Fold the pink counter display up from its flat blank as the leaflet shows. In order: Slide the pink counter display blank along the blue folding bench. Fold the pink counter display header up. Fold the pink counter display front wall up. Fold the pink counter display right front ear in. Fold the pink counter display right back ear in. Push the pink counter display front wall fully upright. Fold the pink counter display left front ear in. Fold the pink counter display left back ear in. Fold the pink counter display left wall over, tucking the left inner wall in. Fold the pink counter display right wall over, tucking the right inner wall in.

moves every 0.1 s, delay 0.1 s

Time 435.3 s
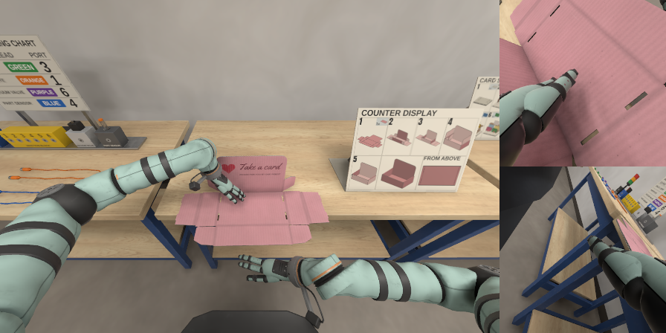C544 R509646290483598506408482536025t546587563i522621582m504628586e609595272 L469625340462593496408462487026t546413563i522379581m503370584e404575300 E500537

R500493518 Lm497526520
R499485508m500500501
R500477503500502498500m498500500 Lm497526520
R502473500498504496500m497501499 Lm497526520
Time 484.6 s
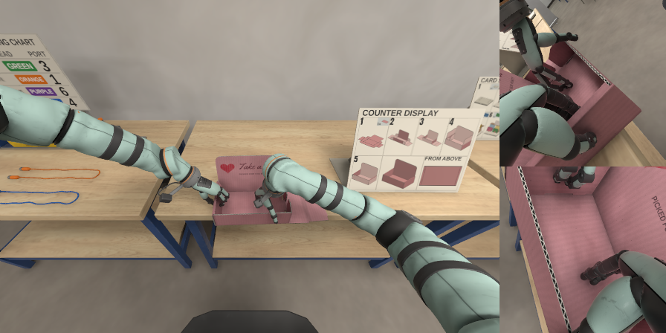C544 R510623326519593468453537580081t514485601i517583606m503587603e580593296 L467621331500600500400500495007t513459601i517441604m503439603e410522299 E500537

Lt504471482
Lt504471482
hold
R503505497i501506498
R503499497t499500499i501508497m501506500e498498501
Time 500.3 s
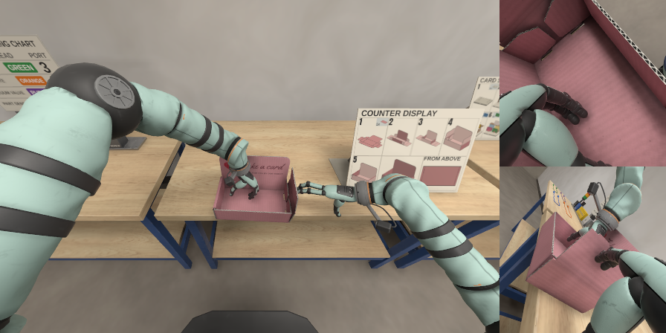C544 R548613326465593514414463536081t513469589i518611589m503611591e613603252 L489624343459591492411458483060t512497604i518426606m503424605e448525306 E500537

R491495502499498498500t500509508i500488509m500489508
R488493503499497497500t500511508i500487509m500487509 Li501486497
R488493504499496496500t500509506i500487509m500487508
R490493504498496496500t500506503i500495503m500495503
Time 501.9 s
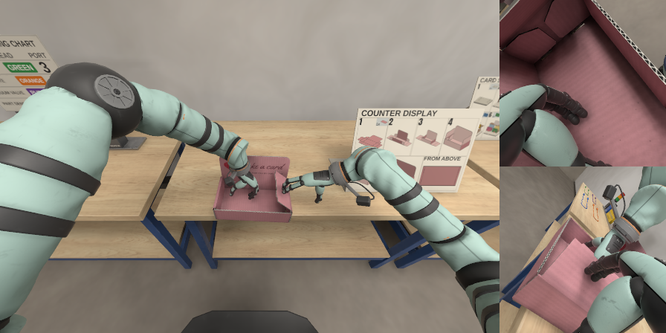C544 R536608331480598504405479521081t513487601i518594601m503595603e609594273 L489624343459591493411458484059t512497604i518425606m503424605e448525306 E500537

Ri500499501m500502500 Li501483496m500499501
R496500501500498498500t500506503i500493504m500492502
R493500502499497497500t500510503i500488504m500486502 Li501483496
R491501503499497496500t500511503i500487503
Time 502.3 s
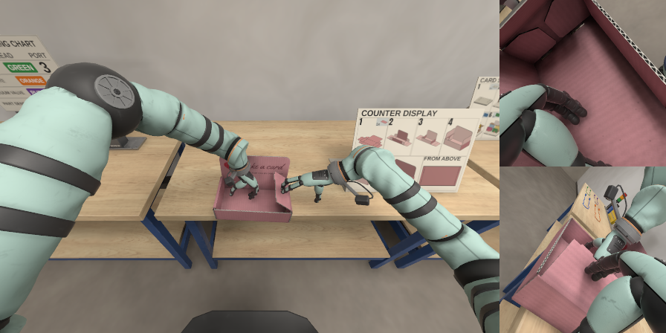C544 R535608331481598504404481520081t513488603i518592603m503593604e609593273 L489624343459591493411458483060t512497604i518424605m503424605e448525306 E500537

R491502503499497495500t500509501i500490501m500490501 Li500484497
R491502503499497495500t500504500i500494500m500494500
R492502503499497495500t500501500i500494500m500494500e491499512
R492504503499497495500t500503500i500495500m500495500
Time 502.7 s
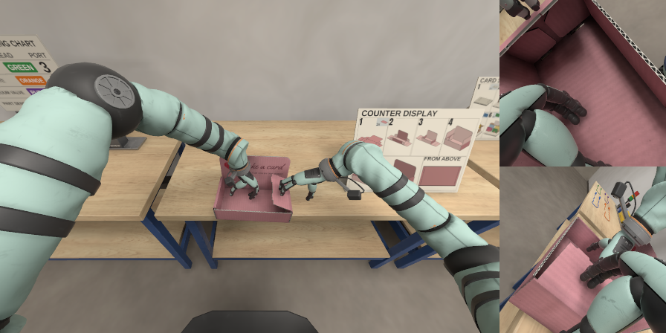C544 R532609332487599502402487516068t513499604i518580605m503580605e606591278 L489624343459591493411458483060t512497604i518424605m503424605e448525306 E500537

R492504503500497495500t500504501i500496501m500499501
R493504502500497495500t500515501i500490501m500496501
R494504502500497495500t501526499i499484500m500492500 Li500485498
R494505502499497495500t501528496i499482498m500491499 Lm500500501
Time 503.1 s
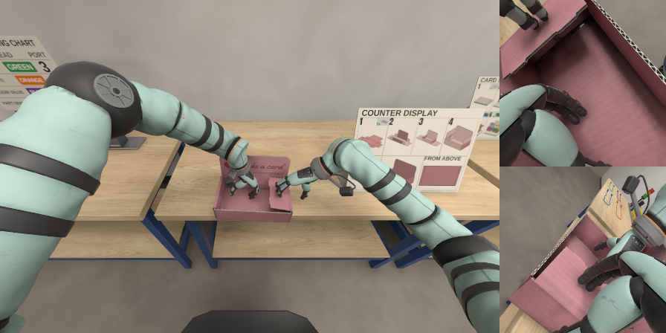C544 R529611333495600501401495510048t513511606i518570606m503574605e602590284 L489624342459591493411458484060t512497604i518424605m503424605e448525306 E500537

R494505502499498495500t500492499i500506500m500502500
R496504502500499496500i501514500
Ri501519500
Ri501512499
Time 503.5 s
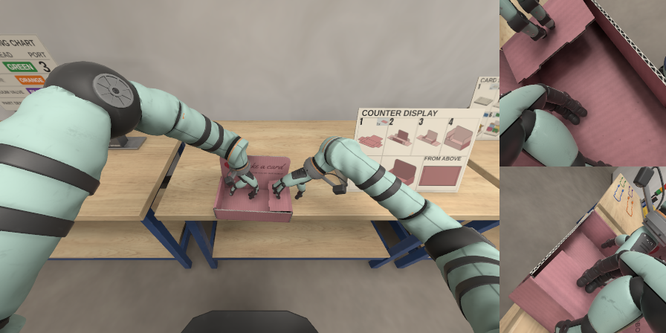C544 R527613333500600500400500508052t513509605i518573606m503574605e600589286 L489623342459591493411458483060t512497604i518424606m503424606e448525306 E500537

Ri500502500m500502500 Lm500500499
Rt500502500i500498500m500499500
R499503500500499500500t500505500i500494500m500495500
R499508501i500495500
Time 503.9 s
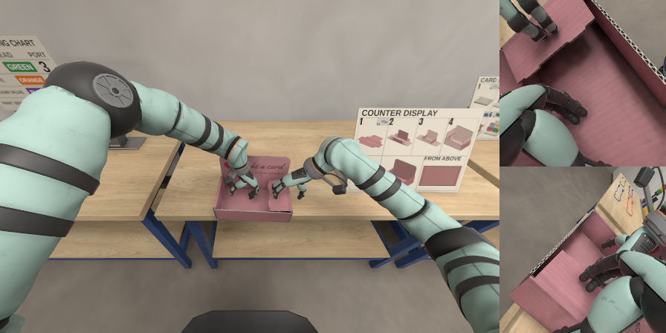C544 R527613333500600500400500507057t513506605i518577605m503574605e600590286 L489623342459591492411458483060t512497604i518424606m503424605e448525306 E500537

R500511501t500504500i500494500m500495500 Li499486497
R500511501500499500500t500504500i500494500m500495500
R500512501t500504500i500495500m500495500
R500512501t500504500i500495500m500499501
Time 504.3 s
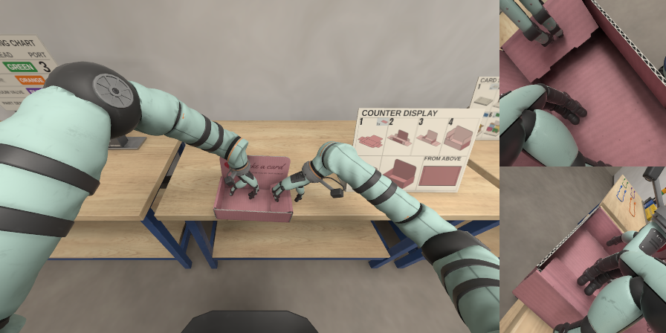C544 R527618334500600500400500506046t513511605i518570605m503568605e599592285 L489624342459591492411458484060t512497604i517424606m503424605e448525306 E500537

R500512501499499499500t500504500i500495500m500502501 Li500486497
R500512502t500504500i500495500
R500512502500499500500t500504500i499500500
R500511501t500504500i500501500
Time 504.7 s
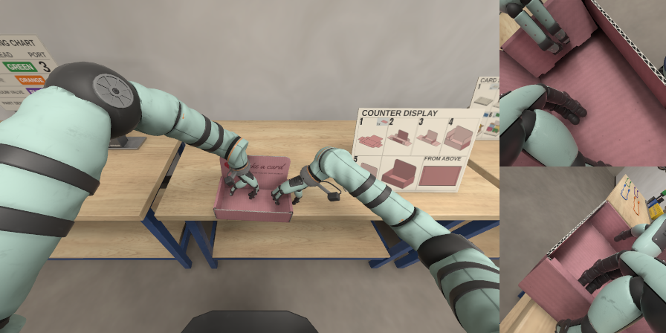C544 R527623334500600500400500505041t513515605i518567605m503570606e598595284 L489624342459591492411458484060t512497604i518424605m503424605e448525306 E500537

R501507500t500504500 Li500487497
R501502500t500504500
R502499500t500504500
R502498500t500504500
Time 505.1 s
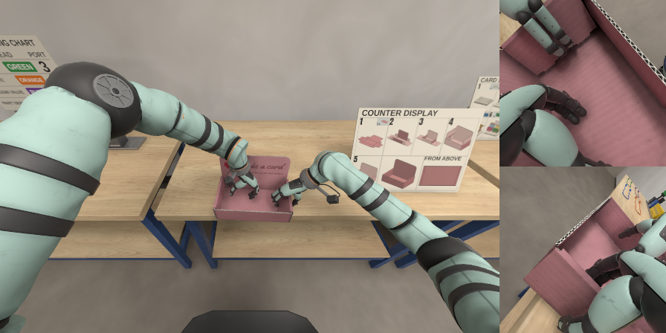C544 R528625334500600500400500505038t513519605i518570605m503570606e598596283 L489624342459591492411458484060t512497604i518424604m503424605e448525306 E500537

R502498500t500504500i500499500
R502497500t500504500i500499500
R502497500t499504500i500499500
R502498500i500499500 Li500488498
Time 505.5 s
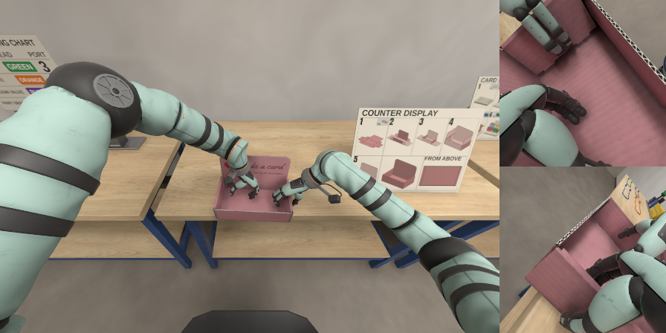C544 R528624334500600500400500505035t513523605i518571605m503571606e599595283 L489624342459591492411458484060t512497604i518423604m503424605e448525306 E500537

R502498500t500503500i500499500 Li500488499
R502498500t500504500i500499500m500499499 Lm500500501
R502498500i500499500
R502498500t500504500i500499500 Li500488499
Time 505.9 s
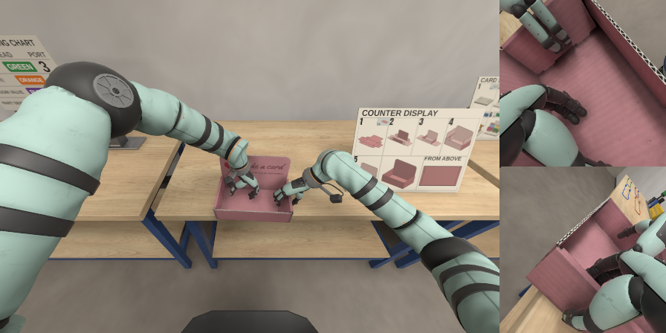C544 R529624334500600500400500505031t513528605i518572605m503572605e599595282 L489624342459591492411458484060t512497604i518424605m503424606e448525306 E500537

R502498500t500504500i500499500m501500500
R502498501t500504500i500499500 Lm500500499
R502497501t500504500
R502497500t500504500i500499500m500499500 Li500488497
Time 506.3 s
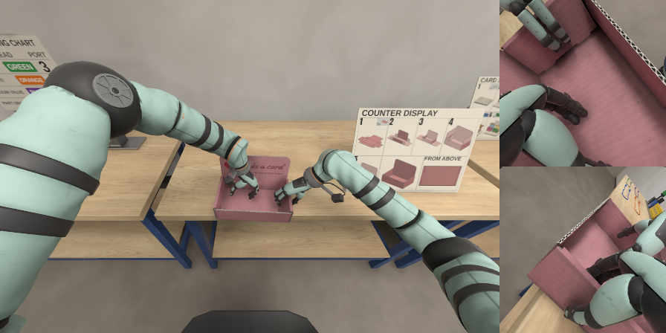C544 R530623334500600500400500505029t513532605i518573605m504573605e600594282 L489623342459591492411459483060t512497604i518424606m503424605e448525306 E500537

R501497500t500504500m499500500
R501496500t500502499i500497500m499499500
Rt501511495i499490500m500495500
Rt503523487i499481498m500490498
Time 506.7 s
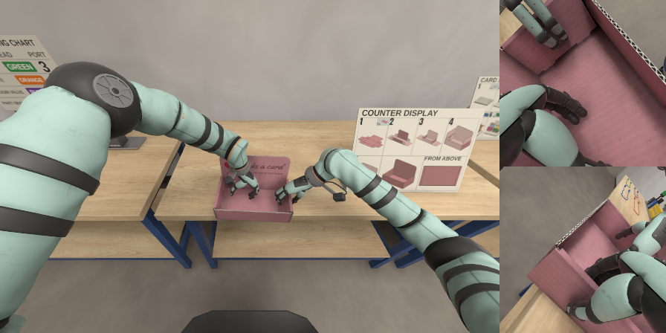C544 R531622334500600500400500505024t513537604i518572605m503573605e600594282 L489624342459591492411458484060t512497604i518424605m503424605e448525306 E500537

Rt502518490i499483498
Rt502518491i500485498m500493499 Li499488498
Rt502518491i500484498
R499497500t502519490m500493499
R500495500t503521489i499483497
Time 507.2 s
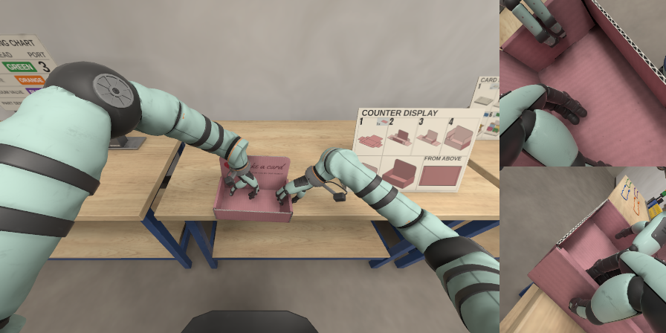C544 R531622334500600500400500505016t513540603i518568605m503569605e600594282 L489624342459591492411458484060t512497604i518424605m503424605e448525306 E500537

R500494500t503522488i499482497m500492499
R500492500
Rt503524486i500480496m501491498
Rt503525486i500480496m501491498
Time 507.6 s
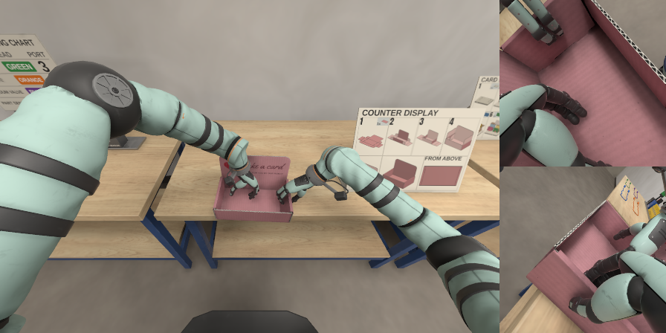C544 R531620334500600500400500505014t513540603i517566605m503567605e601593282 L489624342459591492411458484060t512497604i517424605m503424605e448525306 E500537

Rt503526485i500480495
Rt504526484i499480495m500491498 Li501489498
Rt504528483i499479495m500490498
Rt505529482i499479495
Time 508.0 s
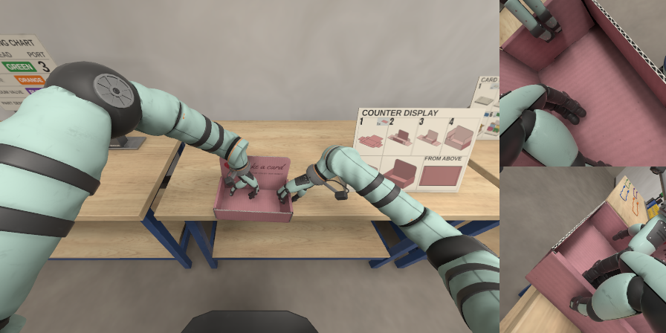C544 R531620334500600500400500505011t513541603i518564605m504566605e601593282 L489624342459591492411458483060t512497604i517423605m503424605e448525306 E500537

Rt505530481i500478494m500490497 Li501490499
Rt505531480i500477494m500489497
Rt505532479
R499497500500499499500 Li502490499
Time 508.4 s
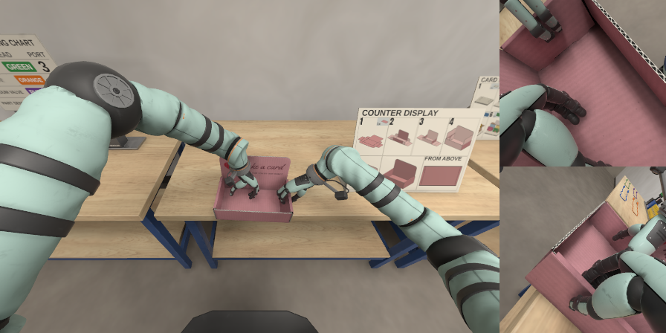C544 R531620334499600500400499505012t513541604i519565605m504565605e601593282 L489624342459591492411458483060t512497604i517424605m503424605e448525306 E500537

hold
R499497499
R499496499500500500500
Li501490499
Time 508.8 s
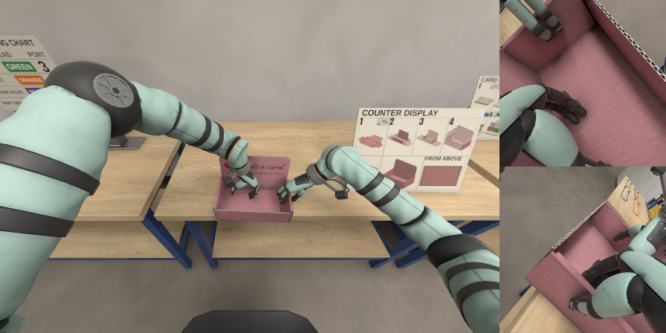C544 R531620334500600500400500504011t513541604i519565605m504565605e601592282 L489624342459591492411458483060t512497604i518424605m503424605e448525306 E500537

hold
hold
hold
Rt505532479i498479493m500492498 Li501489499
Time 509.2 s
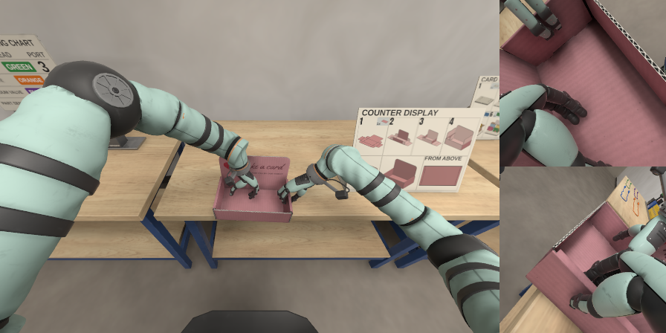C544 R531620334500600500400500504003t514544602i519560605m504561604e601592282 L489624342459591492411458483060t512497604i518425605m503424605e448525306 E500537

hold
hold
R498497510500499500500 L496505505
R498497519500498500500e487499512 L496503513499498502500
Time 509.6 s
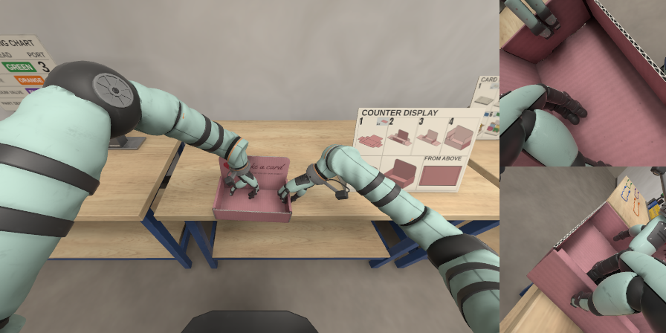C544 R531620335500600500400500504003t513545603i517560605m504561604e600592284 L489624343459591492411458483060t512497604i518425605m503424605e447526306 E500537

R497497523500498500500 L497503518500497502500i501489499e501517505
R497497522500498500500 L498503519500498502500e501519505
R498497521500498500500 L498503518500498502500i499487498e503520505
R499497520501498500500 L498503516501498501500i498487498e504517504
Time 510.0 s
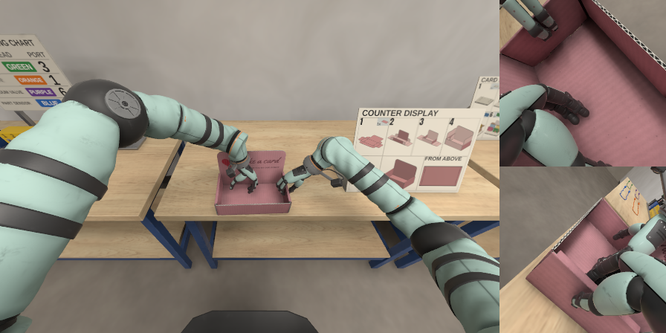C544 R531620344500600499400500500004t512545603i517560605m504561604e595591288 L489624350458590490412457481059t512497604i520426606m503424605e447530307 E500537

R499497512 L498503510501498501500
L498503504i497487497
Li497487497
Li497487497
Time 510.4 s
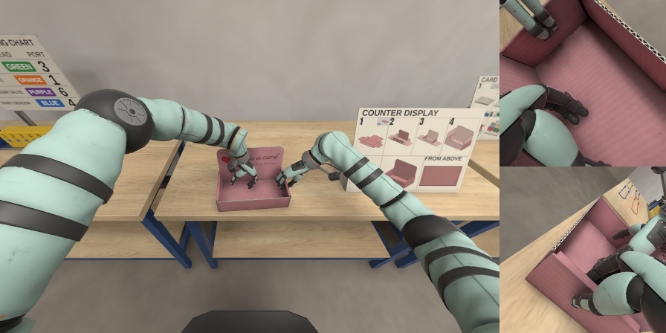C544 R531620348500600500400500499004t512545603i517560605m504562604e592590291 L488623354459590490412457479060t512497604i519424606m503424605e448534308 E500537

Rt506528484i500481494 L498503498i497488497
R499499500t505521489i500486496m500495499 L497500495500495501500i497489498
R499502500t504517492i500489497m500497500 L497494491500492501500i497489498e495493499
R499505499t503514493i500492498m500498500 L498483493500494501500
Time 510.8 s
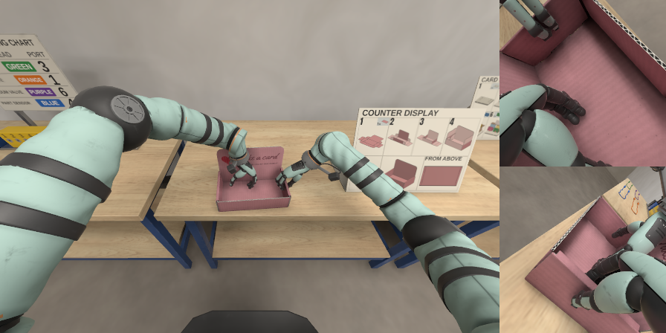C544 R531620348500600500400500499004t513544603i518560605m504562604e592590291 L488623352459590487413457474064t512497604i516416604m503424605e446531307 E500537

R499507499t503512495i500493498m500499500 L501472497500497501500i501502500
R499509499t503510496i500494499 L510466501i502509501
R499510499t503509497 L521463504i502510501
R499510499t503508496i500495499m500499500 L531466508i501507501
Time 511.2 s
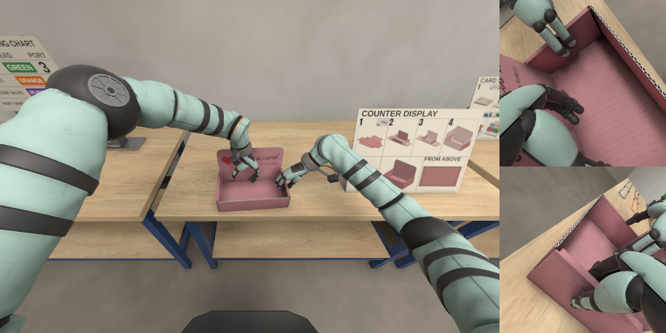C544 R531622348500600500400500499005t513544603i518561605m504563605e592591290 L493609352458590486415456472062t512497604i517421604m503424605e449525305 E500537

R499509499t502508497i500496499 L538472510500499500500
Rm499500500 L541481508501495500500
L541489506501491500500e535528498
R499502498 L538496505500487500500e534539497
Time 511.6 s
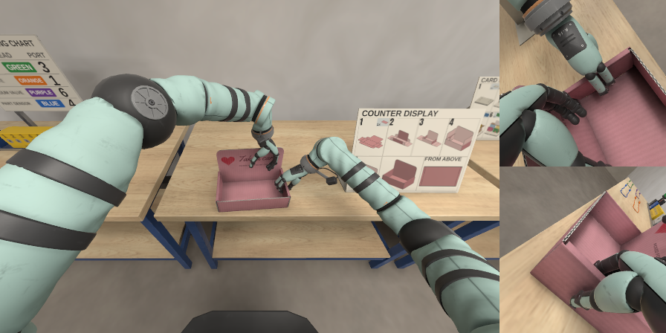C544 R531624348500600500400500499006t513544604i518561604m503563605e591592290 L510600356459590483417456466060t512497604i517424605m503424605e463531303 E500537

Rm500499500 L533502504500486499500
Rt502507497 L520506501501491499500
Ri499496500 L506508499
Rt501507497 L498505499
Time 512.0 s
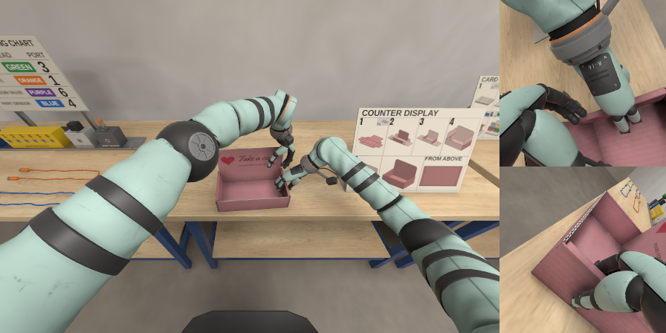C544 R531624348500600500400500499006t513544603i518561605m503564605e591592290 L520603358462590478422456455060t512497604i517424605m503424605e473543301 E500537

hold
hold
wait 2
Ri500494499m500497500
L497502497
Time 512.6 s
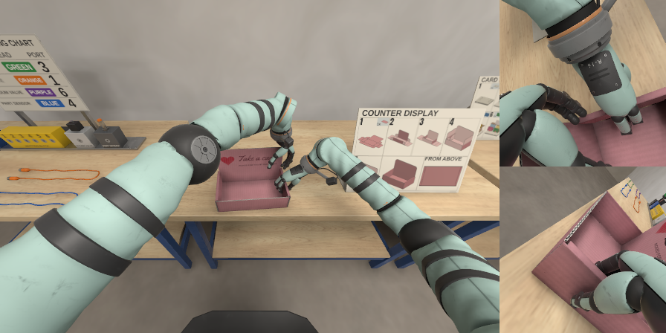C544 R531624348500600500400500499006t513544603i518562605m503564605e591592290 L520603358462590478422456455060t512497604i517424605m503424605e473543301 E500537

L495507497
L494510497
L496509497
L497508497
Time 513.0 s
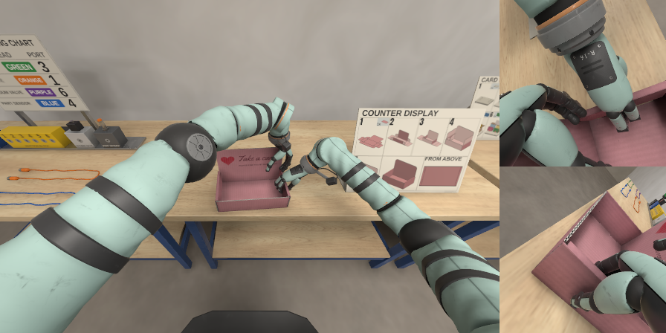C544 R531624348500600500400500499006t513544603i518561605m503563605e591592290 L519607357462590478422456455060t512497604i517424605m503424605e472543302 E500537

R500501499 L497507497
L496509497
L495510497
L495510497i501497501m500500501
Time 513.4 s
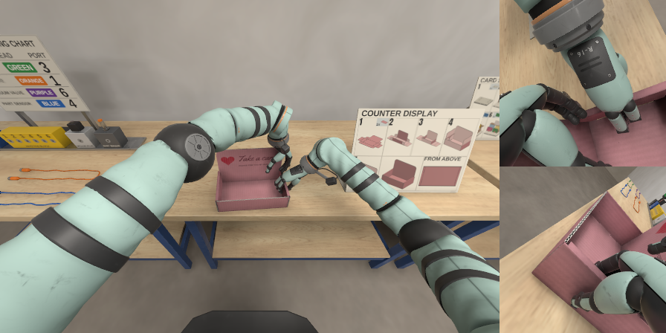C544 R531625348500600500400500499006t513544603i518561605m503563605e591592290 L519608358464591479421458454059t512497604i517426605m503425605e471543303 E500537

L495510497
Li501496501
Li501495500m500498500
Li501494500
